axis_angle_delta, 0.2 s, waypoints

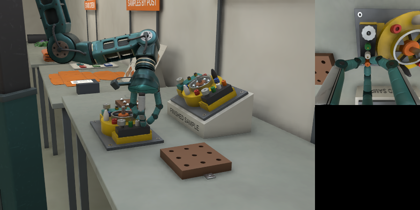R 163 -316 69, 0 1 -100, 93 36 0, 14, tips 0 -15 152, 13 7 152, -14 8 151. Base. Camera -704 -847 400, 84 47 -27, 49 -87 0

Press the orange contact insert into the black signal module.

position: 0.0 0.0 0.0; gripper: 2.7; thumb: 0.0 -0.6 -0.1; index: 0.7 0.4 0.0; middle: -0.4 0.2 0.1
base: 0.0 0.0 0.0
